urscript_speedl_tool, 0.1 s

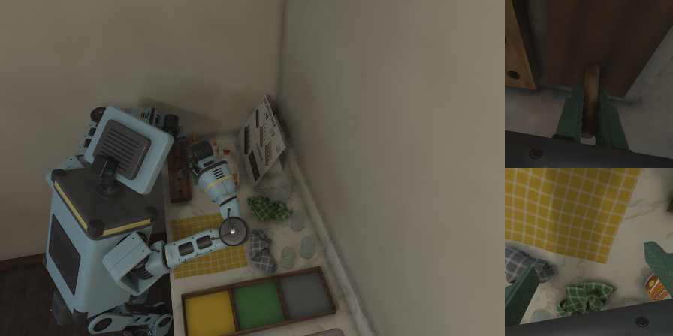R -176 1128 986, 0 100 0, -66 0 75, 110. L -397 1325 1502, -8 91 41, -98 0 -19, 13. Base. Camera 1396, 1 71 70, 100 -1 0

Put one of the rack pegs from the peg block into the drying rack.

speedl(in_tool([0.000, 0.000, 0.000, 0.00, 0.00, 0.00]), a=5) # right
rq_move(0) # right
speedl(in_tool([0.006, -0.001, 0.013, 0.00, 0.00, 0.00]), a=5) # left
rq_move(255) # left
set_base([0.000, 0.000, 0.00])
